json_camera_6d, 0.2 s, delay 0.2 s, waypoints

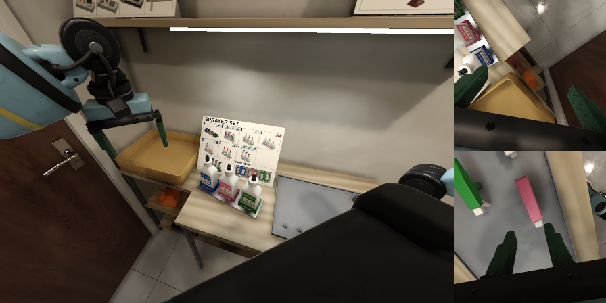R 463 231 490, -1 76 64, -45 57 -69, 38. L -220 -12 379, 0 76 65, -93 24 -28, 110. Base. Camera 639, 0 -76 -64
{"right": {"position": [0.463, 0.231, 0.490], "rotation": [0.894, 0.293, -0.339, -0.448, 0.574, -0.686], "gripper": 0.038}, "left": {"position": [-0.220, -0.012, 0.379], "rotation": [0.374, 0.598, -0.709, -0.927, 0.244, -0.284], "gripper": 0.110}, "base": [0.000, 0.000, 0.000]}

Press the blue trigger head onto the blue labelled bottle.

{"right": {"position": [0.573, 0.279, 0.479], "rotation": [0.948, 0.201, -0.245, -0.317, 0.614, -0.723], "gripper": 0.038}, "left": {"position": [-0.219, -0.013, 0.379], "rotation": [0.373, 0.599, -0.709, -0.928, 0.241, -0.285], "gripper": 0.110}, "base": [0.000, 0.000, 0.000]}
